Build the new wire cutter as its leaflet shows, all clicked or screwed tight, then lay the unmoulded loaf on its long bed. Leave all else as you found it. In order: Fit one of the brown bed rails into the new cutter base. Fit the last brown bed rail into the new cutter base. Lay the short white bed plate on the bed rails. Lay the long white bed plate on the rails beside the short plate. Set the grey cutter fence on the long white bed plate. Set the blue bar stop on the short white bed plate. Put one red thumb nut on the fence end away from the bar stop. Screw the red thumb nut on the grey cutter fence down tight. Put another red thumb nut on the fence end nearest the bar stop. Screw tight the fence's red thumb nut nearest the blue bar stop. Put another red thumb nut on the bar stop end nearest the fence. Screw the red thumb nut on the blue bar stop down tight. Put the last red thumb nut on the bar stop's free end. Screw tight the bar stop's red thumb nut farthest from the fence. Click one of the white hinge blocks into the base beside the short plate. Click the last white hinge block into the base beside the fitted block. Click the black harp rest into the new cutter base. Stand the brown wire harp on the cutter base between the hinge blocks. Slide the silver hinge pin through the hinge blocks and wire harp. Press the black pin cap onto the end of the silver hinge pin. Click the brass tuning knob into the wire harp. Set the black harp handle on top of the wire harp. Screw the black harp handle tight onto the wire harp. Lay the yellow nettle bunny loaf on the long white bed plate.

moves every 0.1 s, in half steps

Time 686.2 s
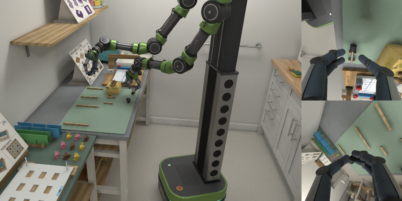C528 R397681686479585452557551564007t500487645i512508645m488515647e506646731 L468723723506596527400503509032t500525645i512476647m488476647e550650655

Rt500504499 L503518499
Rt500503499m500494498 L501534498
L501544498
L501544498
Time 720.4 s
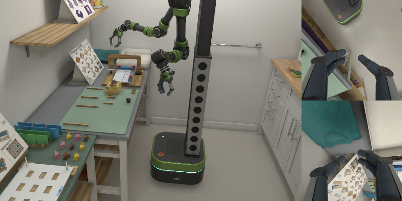C528 R411696899466591478590525463030t500476645i512523647m488523647e517650855 L525700656501600506573503432030t500524645i512477647m488477647e553658738

B500542500
B500551501
B500557501
B500561500
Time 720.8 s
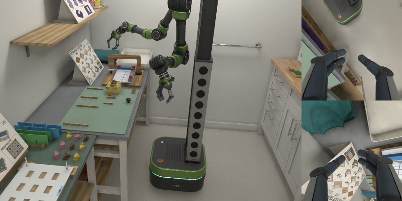C528 R408695873466592479590525464030t500476645i512523647m488523647e515650834 L523701631501600507573504432030t500524645i512477647m488477647e551659717

B500562500
B500559500
B500555501
B500548501
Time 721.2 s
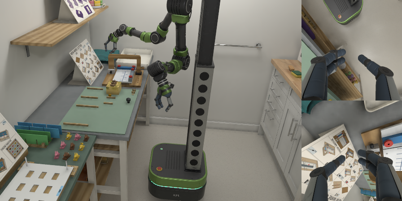C528 R406695848466592479590525464030t500476645i512523647m488523647e513650808 L521701606501600507573504432030t500524645i512477647m488477647e549658691

B500539500
B500527500
B500515500
hold
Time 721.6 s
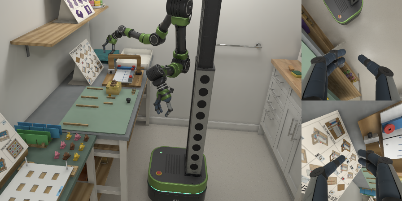C528 R405695837466592479590525464030t500476645i512523647m488523647e512650795 L520701595501600507573504432030t500524645i512477647m488477647e548658678

hold
hold
hold
hold
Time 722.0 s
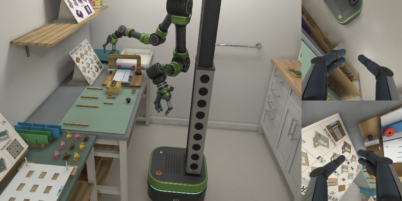C528 R405696839466591479590525463030t500476645i512523647m488523647e512650796 L520700597501600506573504432030t500524645i512477647m488477647e548658678

L502502492
hold
hold
hold
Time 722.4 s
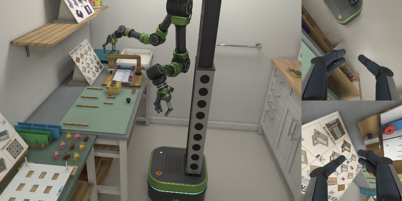C528 R405695838466592479590525464030t500476645i512523647m488523647e512650795 L520701596501600507573504432030t500524645i512477647m488477647e548658678

R520512497488492498500
R537524490478486495500
R557530487467478494500
R570530491462476499500
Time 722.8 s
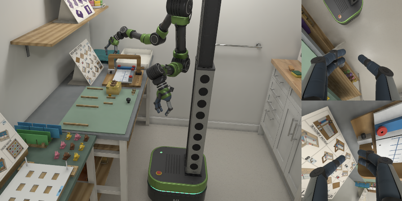C528 R411699836471589464593518468030t500476645i512523647m488523647e513649797 L520701596501600507573504432030t500524645i512477647m488477647e548658678

R586526504461474502500
R597524521463474506500
R608522543468476506500
R604520556473480504500
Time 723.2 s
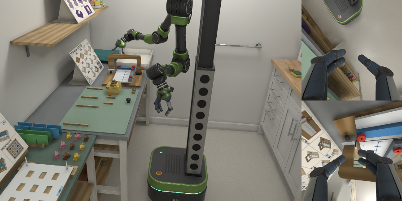C528 R427704840475578443596515479030t500476645i512523647m488523647e516649804 L520701596501600507573504432030t500524645i512477647m488477647e548658678

R563514539482488491500
R511512510491494478500
R464522465504502471500
R439538430517508471500
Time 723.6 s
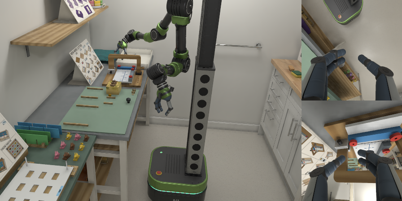C528 R429707840485578439598503481030t500476645i512523647m488523647e513645810 L520700597501600507573504432030t500524645i512477647m488477647e548658678

R442554416527512478500
R456562419534516486500
R478556439533514492500
R490544459529512497500
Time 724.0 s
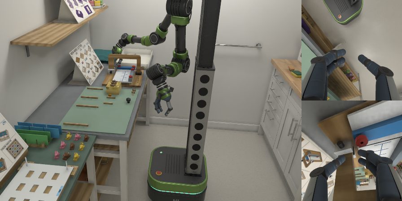C528 R422717829489589455596498473030t500476645i512523647m488523647e512649799 L520701596501600507573504432030t500524645i512477647m488477647e548658678

R498526478521506499500
hold
hold
hold
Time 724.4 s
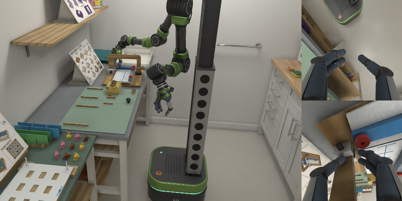C528 R422720827488591461596500471030t500476645i512523647m488523647e514651795 L520701596501600507573504432030t500524645i512477647m488477647e548658678

hold
hold
hold
R503506499498502499500
R502512496
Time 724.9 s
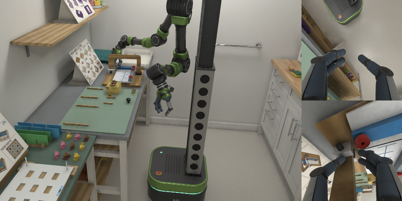C528 R422721827488591461596500471030t500476645i512523647m488523647e514651795 L520701596501600507573504432030t500524645i512477647m488477647e548658678

R502518496
R500518496
R503524495500500500500t500499501
R504530493
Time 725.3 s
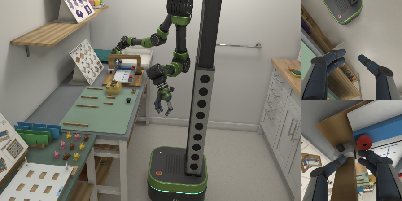C528 R421722827486591461595501470027t500479644i512523647m488523647e513650795 L520701596501600507573504432030t500524645i512477647m488477647e548658678

R506536492t500497502
R507542490t500495503
hold
R509538491t500492504
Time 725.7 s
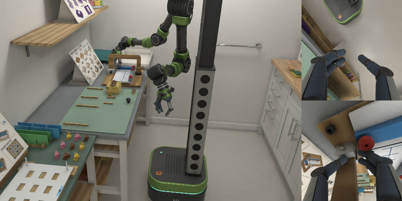C528 R420722827484591462595504470025t500481643i512523647m488523647e513650796 L520701596501600507573504432030t500524645i512477647m488477647e548658678

R511528492t500491505
R510516494t500490505
R509504496t500489505
R506492497
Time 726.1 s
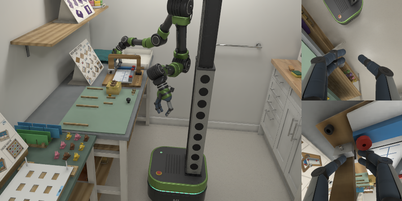C528 R421721827486591461595502470028t500477646i512523647m488523647e514651795 L520701596501600507573504432030t500524645i512477647m488477647e548658678

R504482497t500490503
R501472498
R503472499t500498500
Rt500505498
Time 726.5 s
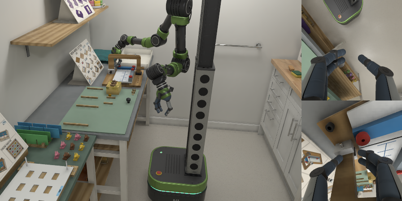C528 R421718827488591461596500470036t500470648i512523647m488523647e515651794 L519700596501600507573504432030t500524645i512477647m488477647e548659678

Rt500506497
Rt500505498
hold
hold
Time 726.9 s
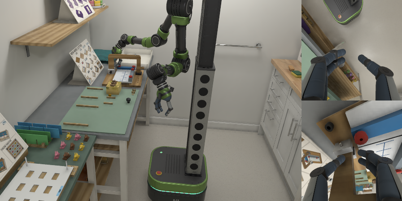C528 R422717827488591461596500470031t500475646i512523647m488523647e515651794 L520700596501600507573504432030t500524645i512477647m488477647e548658678

hold
hold
R501500498
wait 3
R492494520505500498500t500503499i500498499m500498499
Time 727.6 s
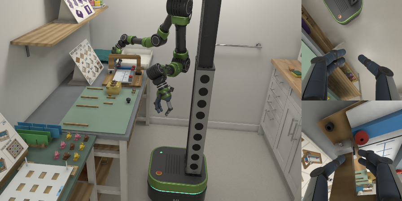C528 R421718827488591461596500470030t500475646i512523647m488523647e515651794 L520700596501600507573504432030t500524645i512477647m488477647e548658678

R483488545511500497500t500508498i500494499m500494499
R476478564522500493500t500503499i500498500m500498500
R475472566531500489500t500508498i500494499m500494499
R477476558540500484500t500497501i500502501m500502501
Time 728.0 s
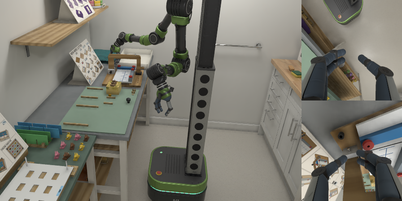C528 R418715836492595470596499470021t500481644i512519646m488519646e510648798 L520700596501600507573504432030t500524645i512477647m488477647e548658678

R480486548542500484500
R484508535540500484500
R487528525533500488500
R494538512522500493500
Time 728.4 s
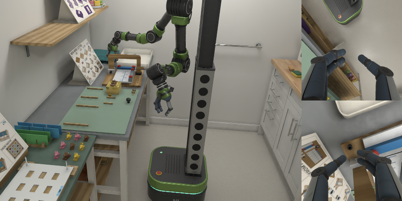C528 R415716843501600492595497470026t500478645i512521647m488521647e504645798 L520701596501600507573504432030t500524645i512477647m488477647e548658678

R499536506
R501524503505500498500
hold
hold
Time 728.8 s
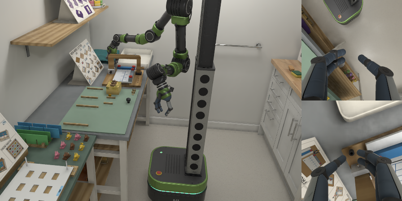C528 R415721845503600497595496470026t500478645i512521647m488521647e502644798 L520700596501600507573504432030t500524645i512477647m488477647e548658678

hold
hold
R504516497497498501500
R504534497495498502500
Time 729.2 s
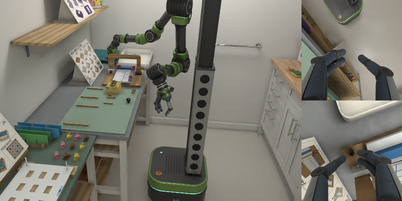C528 R415723844503600496595496470026t500478645i512521647m488521647e502644798 L520701596501600507573504432030t500524645i512477647m488477647e548658678

R504546497
R503544499496500503500
R503534499
R503526499
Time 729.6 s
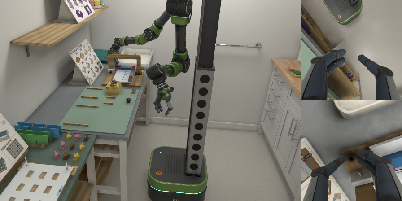C528 R415730844502600494596496471026t500478645i512521647m488521647e500642800 L520701596501600507573504432030t500524645i512477647m488477647e548658678

R503514499
hold
hold
Rt500504500i500495500m500496500
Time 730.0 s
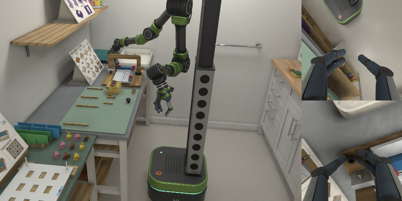C528 R415731844502600494596497471026t500478645i512521647m488521647e499641801 L520701596501600507573504432030t500524645i512477647m488477647e548658678

Rm500495500
Rt500504500i500494500m500495500
Rt500504500i500495500m500495500
Rt500504500i500496500m500495500
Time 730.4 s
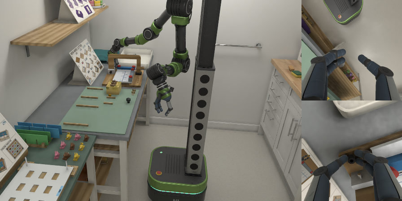C528 R415731844502600494596497471015t500483645i512514647m488515647e499641801 L520701596501600507573504432030t500524645i512477647m488477647e548658678

Rt500500501i500499500m500499500
Rt500505498i500495498m500495498
Rt500512495i500490496m500490496
Rt500517492i500486494m500486494
